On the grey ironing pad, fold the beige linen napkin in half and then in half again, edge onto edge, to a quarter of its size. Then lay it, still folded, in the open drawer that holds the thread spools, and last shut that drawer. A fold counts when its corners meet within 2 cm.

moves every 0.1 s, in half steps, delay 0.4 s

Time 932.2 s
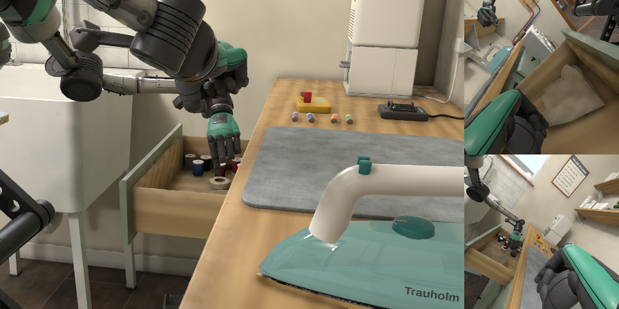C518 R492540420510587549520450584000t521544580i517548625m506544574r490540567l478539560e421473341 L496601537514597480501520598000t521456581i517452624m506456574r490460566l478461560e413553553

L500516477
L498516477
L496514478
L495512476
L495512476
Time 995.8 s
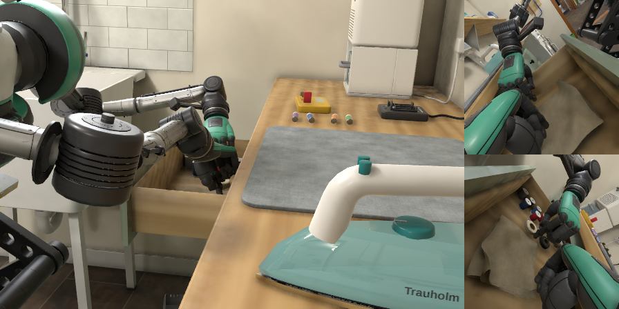C518 R496605507531595506523486596000t521544580i517548624m506544574r490540567l478539560e462551398 L491602532509597479500521598000t521456580i518453624m506457575r490460567l478461559e408576563

R506514493497498497500 L456498452504502499500i499498501
R508516493497498499500 L458502452504502499500
R508516493e497516497 L466510455502502499500
R507516495e495524498 L476518464502502499500
R505514496e495522498 L488522474
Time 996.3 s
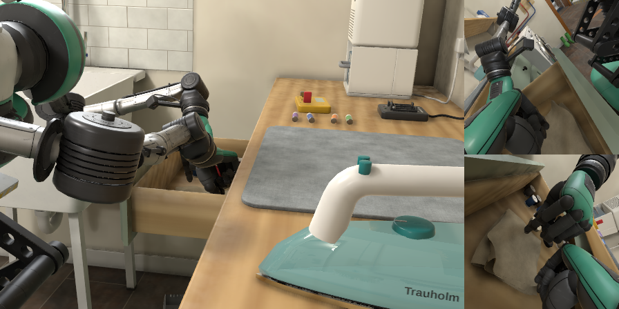C518 R497608506534594504518489598000t521544580i517548624m506544574r490540567l478539560e462550398 L479601520510598484503516599000t521456580i518455624m506457575r490460567l478461559e398579560

R503510497e496514500 L496518482
L498510490
hold
hold
L503506501501500502500
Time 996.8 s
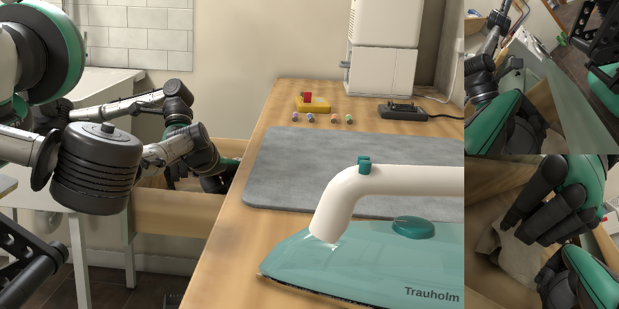C518 R499612505534594504517490598000t521544580i517548624m506544574r490540567l478539560e461554398 L472604510511598486504513599000t521456580i517454624m506457575r490460567l478461559e392581557

L506514500
L507518497
L506518498
L506516498
L508514499
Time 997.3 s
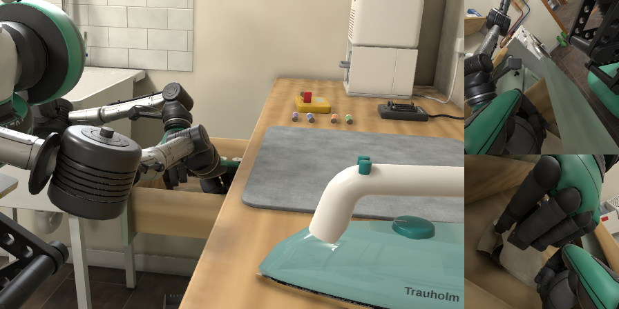C518 R499613504534594504517490598000t521544580i517548624m506544574r490540567l478539560e461555398 L472606509511599486504513599000t521456580i517454624m506457575r490460567l478461559e392581557

L510514498
L508514499
L504508499i500498501
hold
L500500500
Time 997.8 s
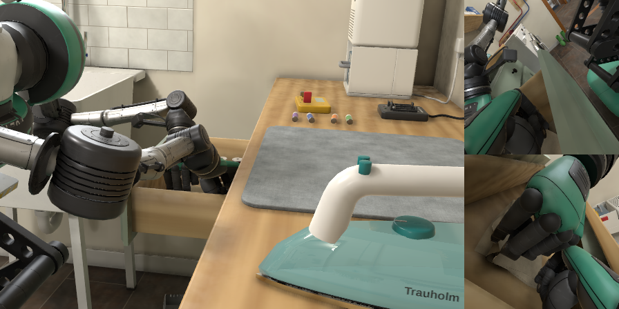C518 R499613504534594504517490598000t521544580i517548624m506544574r490540567l478539560e461555398 L474610508510599487504513599000t521456580i517454624m506457575r490460567l478461559e393581557

hold
hold
hold
L500502500i499500500
hold
L500502500
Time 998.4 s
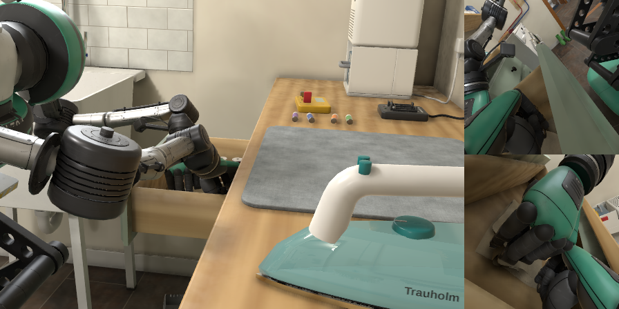C518 R499613504534594504517490598000t521544580i517548624m506544574r490540567l478539560e461555398 L475612508510599487504513599000t521456580i517452625m506457575r490460567l478461559e394582557

L499502498
Li500501500
L500502500
hold
L500502500
L500502500
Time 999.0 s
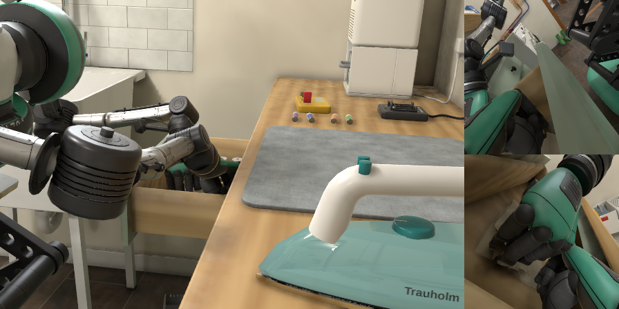C518 R499613504534594504517490598000t521544580i517548624m506544574r490540567l478539560e461555398 L475613508510599487504513599000t521456580i517452625m506457575r490460567l478461559e394582557

hold
L500502500
hold
hold
hold
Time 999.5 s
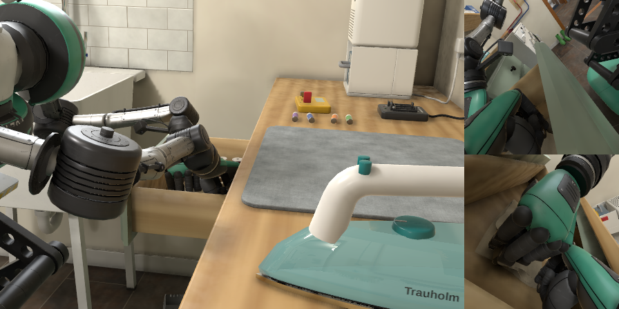C518 R499613504534594504517490598000t521544580i517548624m506544574r490540567l478539560e461555398 L475614508510599487504513599000t521456580i517452624m506457575r490460567l478461559e394582557

hold
L498500501
L498502501
hold
L499502498
L499502498
L500502500
L500502500
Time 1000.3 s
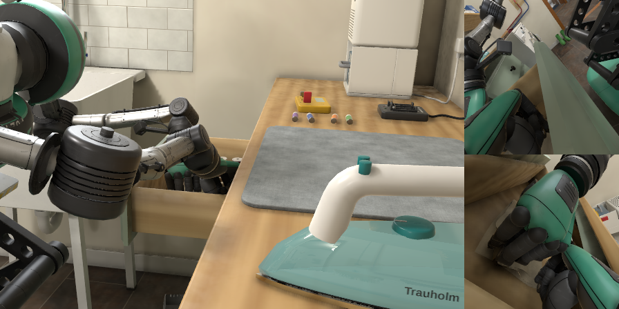C518 R499613504534594504517490598000t521544580i517548624m506544574r490540567l478539560e461555398 L475614508510599487504513599000t521456580i517452624m506457575r490460567l478461559e394582556

L500502500
L500502500
hold
Li500499500
hold
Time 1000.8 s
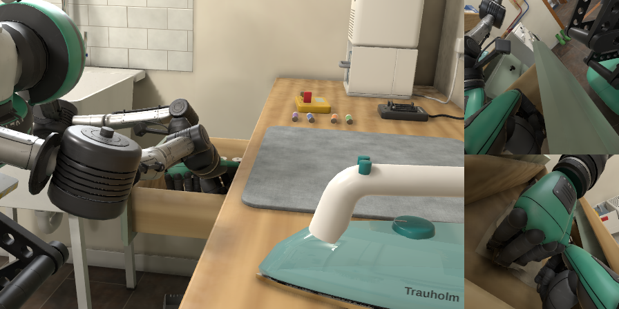C518 R499613504534594504517490598000t521544580i517548624m506544574r490540567l478539560e461555398 L475615508510599487504513599000t521456580i517453624m506457575r490460567l478461559e394582556

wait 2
R500504500
R500510500
R500514500
R500512500 Li500501500
R500508500
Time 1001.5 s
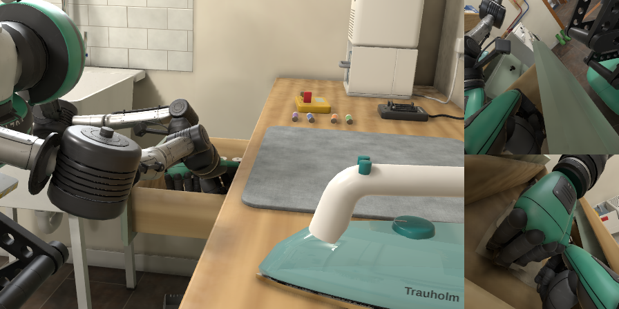C518 R499613504534594504517490598000t521544580i517548624m506544574r490540567l478539560e461555398 L475615508510599487504513599000t521456580i517452624m506457575r490460567l478461559e394582556

hold
Li500501499
R498500501
Li500501499
Li500502499
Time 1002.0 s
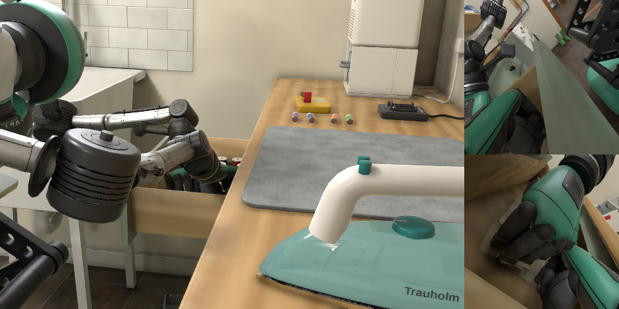C518 R499615504534594504517490598000t521544580i517547624m506544574r490540567l478539560e460556398 L475615508510599487504513599000t521456580i517453624m506457575r490460567l478461559e394582556

Li501503499
R500502500 Li501504498
Li501505498
R500502500 Li501505498
R500504500 Li500504499
Ri500499500 L500502500i500503499
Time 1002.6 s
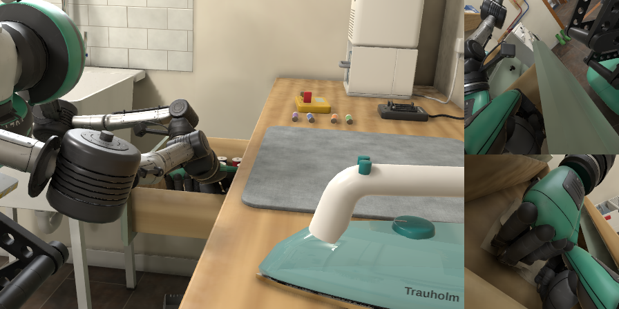C518 R499615504534594504517490598000t521544580i517547624m506544574r490540567l478539560e460556398 L475615508510599487504513599000t521456580i518455623m506457575r490460567l478461559e394582556

R500502500i500498499 Li500503499
Ri501498499 Li500502499
Ri501496498 Li500501499
hold
Ri500497499 Li500499500
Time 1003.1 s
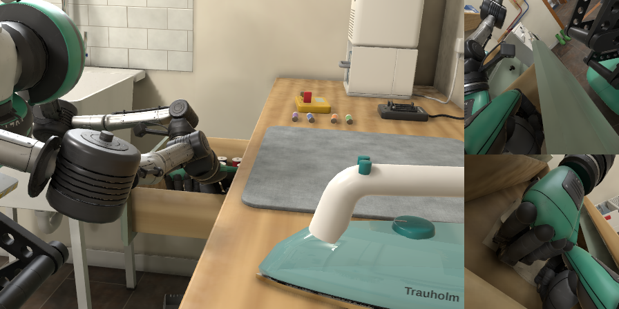C518 R499615504534594504517490598000t521544580i517547624m506544574r490540567l478539560e460556398 L475615508510599487504513599000t521456580i519460621m506457575r490460567l478461559e394582556

Ri500497499
hold
Ri501497499 L500502500
hold
Ri500498499
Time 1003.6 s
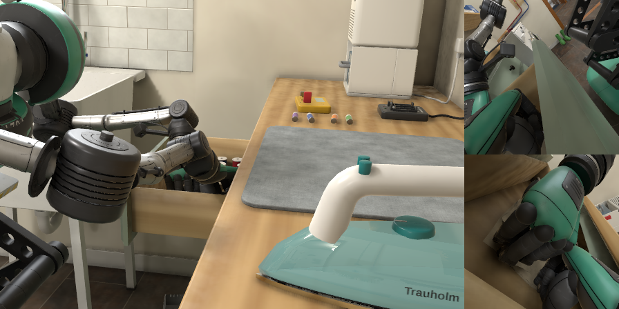C518 R499616505534594504517490598000t521544580i518543622m506544574r490540567l478539560e460556398 L475615508510599487504513599000t521456580i519461620m506457575r490460567l478461559e394582556

R502502499
R506502500i500500499
R509500501i500501500
R511502500
R511502500 Li499500500
R511502500
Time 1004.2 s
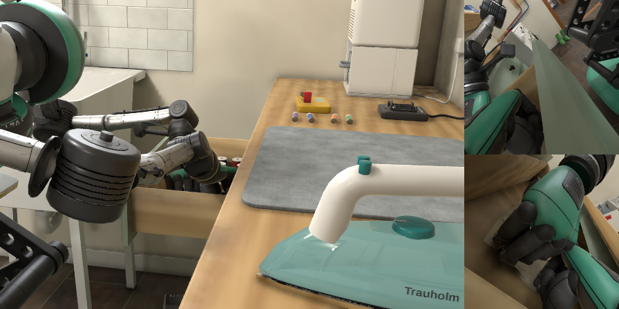C518 R499616504534594504517490598000t521544580i519540621m506544574r490540567l478539560e460556398 L475615508510599487504513599000t521456580i519461620m506457575r490460567l478461559e394582556

Ri499501501
Li500501500
hold
hold
R502492499e504488499 Li500499500
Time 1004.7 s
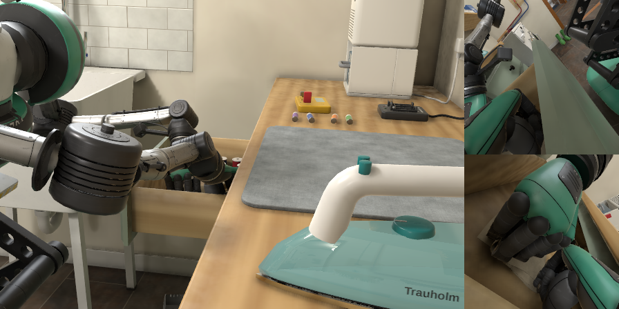C518 R501616505534594504517490598000t521544580i519539620m506544574r490540567l478539560e461554400 L475615508510599487504513599000t521456580i519461620m506457575r490460567l478461559e394582556

R502482499i499502501
R498474501i499504502
R493472503i499506503
R489474504i499505502 L500500500
R490480502i499503501e500502496
R494488500e499508496 L500502500
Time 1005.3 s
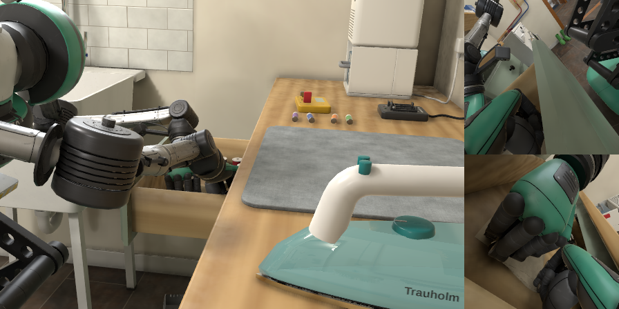C518 R502615504534594504517490598000t521544580i519540621m506544574r490540567l478539560e461552399 L475615508510599487504513599000t521456580i519461620m506457575r490460567l478461559e394582556

hold
hold
Ri500501500 Li499500500
R499500503 L500498500i500501500
R499498503503502501500 L499486503
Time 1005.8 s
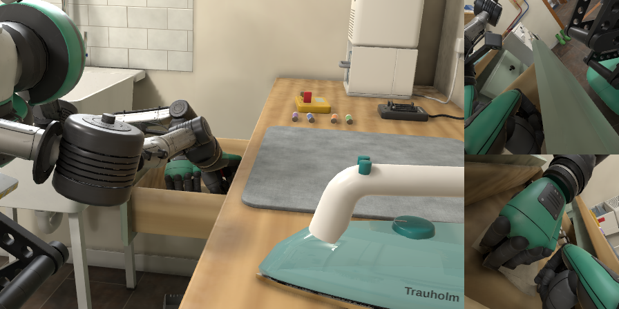C518 R500609505534594504517490598000t521544580i517547624m506544574r490540567l478539560e462551398 L475615508510599487504513599000t521456580i519461620m506457575r490460567l478461559e394582556

R500494504i500502501 L498468505
R500490504505504502500i500502501 L502452516i498494503
R498488507505504502500 L507446529i498491504
R498490507506504504500 L511448541
R496490508506504504500 L516454548
R496490506506506504500 L524466553498500501500
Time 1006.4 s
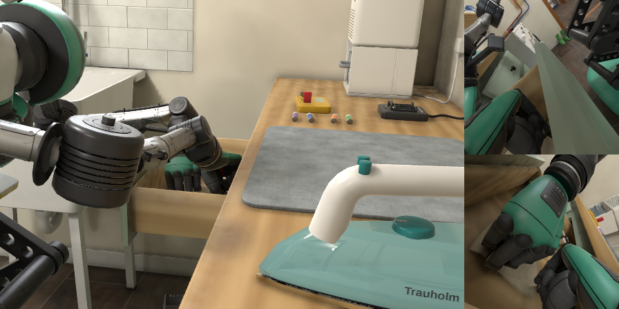C518 R500609505534594504518489598000t521544580i518546624m506544574r490540567l478539560e462551398 L475614509510599487504513599000t521456580i519461620m506457575r490460567l478461559e394582557

R494490507505506502500 L536478555496500501500
R494490507505506502500 L542492555496498501500
R494490507505506502500 L545498556496498500500
R493490505505504502500 L545502556496498500500
R493490505507504502500 L546500555496498500500
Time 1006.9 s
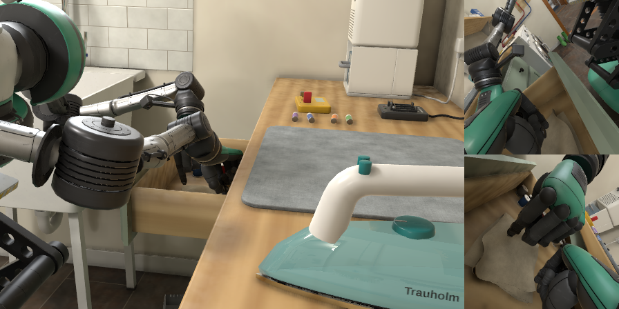C518 R499606507531595508522485596000t521544580i518548625m506544574r490540567l478539560e462552398 L478600519511598486504514599000t521456580i517453624m506457575r490460567l478461559e398579560

R493490505507504502500 L548500553496498500500
R491492505507504502500 L545502551494498500500
R493492503506504500500 L543508546494498500500
R493492503506504500500 L543514535492500501500
R494494502506502498500 L536516521493500503500
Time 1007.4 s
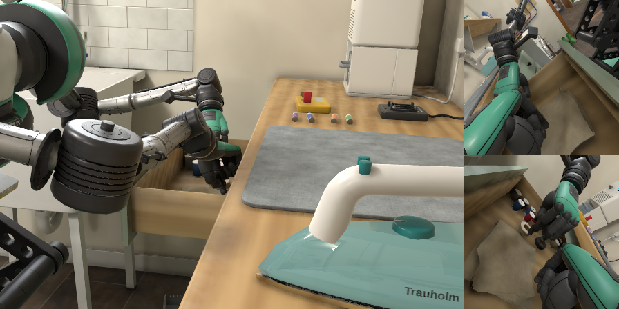C518 R497603509529595511527481594000t521544580i518548625m506544574r490540567l478539560e461553398 L490599534510598481502519598000t521456580i517453624m506457575r490460567l478461559e408575563

R496496500 L526516512494500502500
R497498499502500499500 L512510504
L504502500
hold
hold
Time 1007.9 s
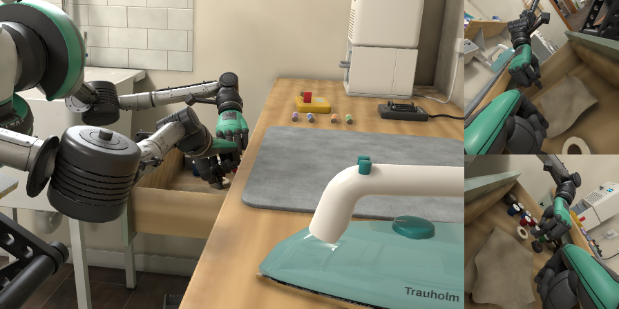C518 R495601510529594516530475592000t521544580i518548625m506544574r490540567l478539560e461555397 L501601544509596474501526597000t521456580i517453624m506457575r490460567l478461559e420571564

L501506497504496488500
L503514497507494478500
L504518494506494481500
L505516492
L506518487
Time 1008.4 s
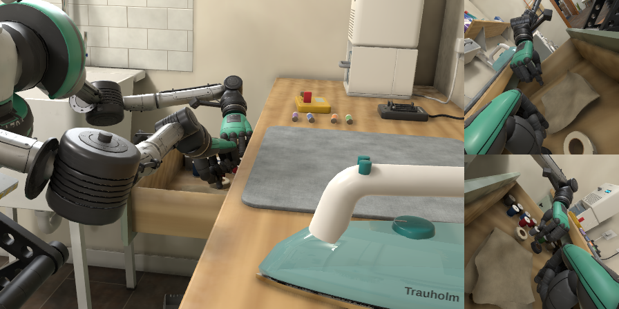C518 R495601510530594516530474592000t521544580i518548625m506544574r490540567l478539560e461555396 L502602545509596473501527596000t521456580i517453624m506457575r490460567l478461559e422571564

L503516486499500498500e497502499
L499514485
L496514484
L497516482
L498514484
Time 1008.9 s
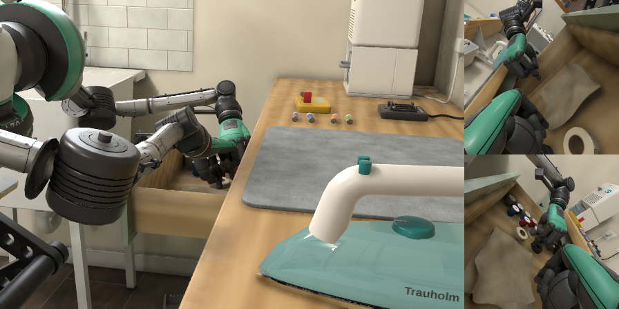C518 R495601510530594516530474592000t521544580i518548625m506544574r490540567l478539560e461555396 L504606543520595477501523597000t521456580i517453624m506457575r490460567l478461559e417575563

L497514486
L498512488
L499506492
hold
hold
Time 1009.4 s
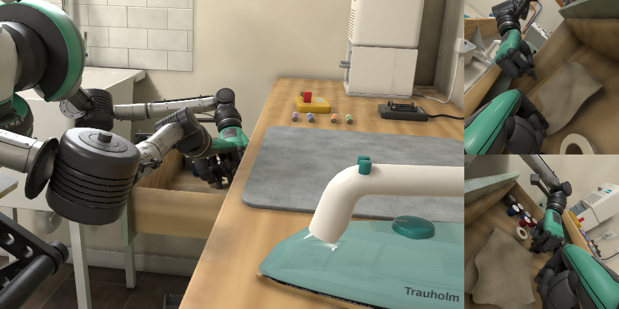C518 R495601510530594516530475592000t521544580i518548625m506544574r490540567l478539560e461555396 L504610539521595477501523597000t521456580i517453624m506457575r490460567l478461559e416576562

hold
L500500500
L500502500
hold
L500502500
L500502500
L500502500
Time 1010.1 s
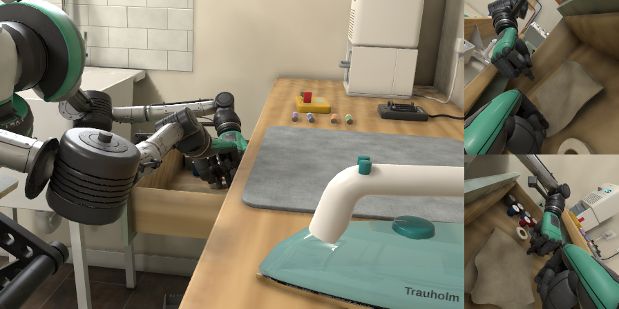C518 R495601510530594516530474592000t521544580i518548625m506544574r490540567l478539560e461555396 L504612537521595477501523597000t521456580i517453624m506457575r490460567l478461559e415577561

L500502500
hold
L498502501i500499500
L498504501
hold
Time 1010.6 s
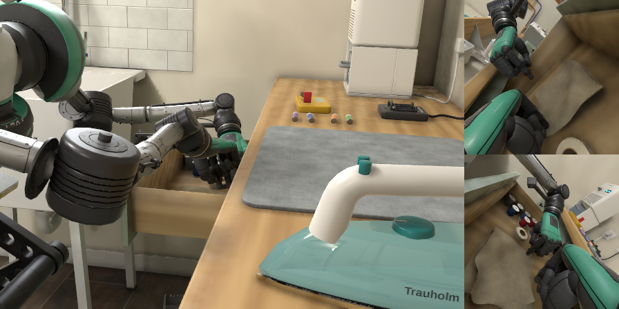C518 R495601510530594516530474592000t521544580i518548625m506544574r490540567l478539560e461555396 L504613537521595477501523597000t521456580i517452624m506457575r490460567l478461559e415577561

hold
Li500501500
hold
Li500502499
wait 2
Li501504499
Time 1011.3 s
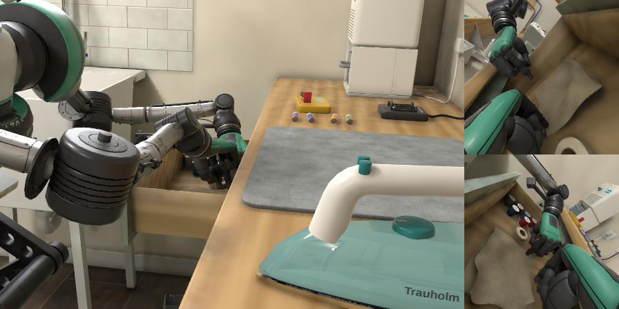C518 R495601510530594516530474592000t521544580i518548625m506544574r490540567l478539560e461555396 L504613537521595477501524597000t521456580i517451625m506457574r490460567l478461559e415577561

R501502502 L500498500i501505498
R503508501501502502500 L500488500i501505498
R503512503501502504500 L500478500
R506514504502504506500 L499470498i500500501
R508518504 L502474493500500496500i499498501
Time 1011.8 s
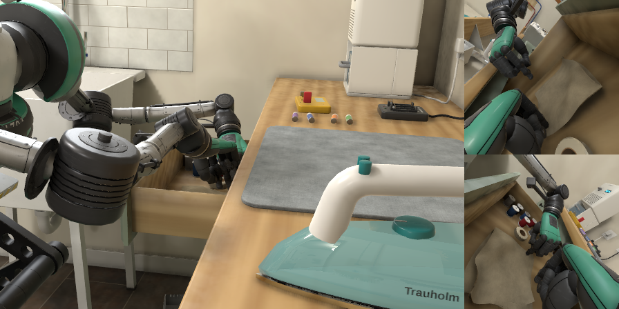C518 R495601510530594516530474592000t521544580i518548625m506544574r490540567l478539560e461555396 L504613537521595477501524597000t521456580i517452624m506457574r490460567l478461559e415577561

R510522505 L508482486500498489500
R513522506 L513492482500496487500i499497501
R513520506 L515498482500496487500
R512520504 L515506484499498492500
R511518502 L513516489
